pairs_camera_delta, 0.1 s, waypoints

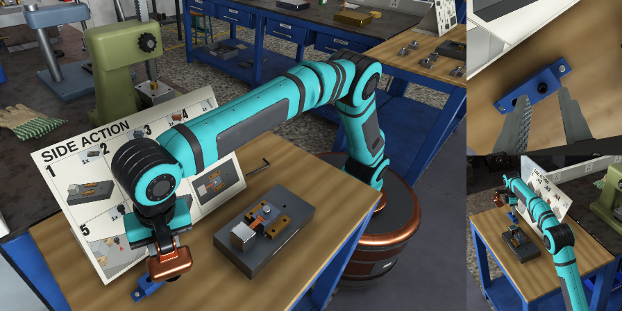R -138 195 591, -2 76 64, 92 -23 31, 30. Base. Camera 603, 3 -77 -64

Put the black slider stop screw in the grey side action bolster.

position x=-2 y=+5 z=+3 rotation rx=-0.1 ry=-0.5 rz=-0.3
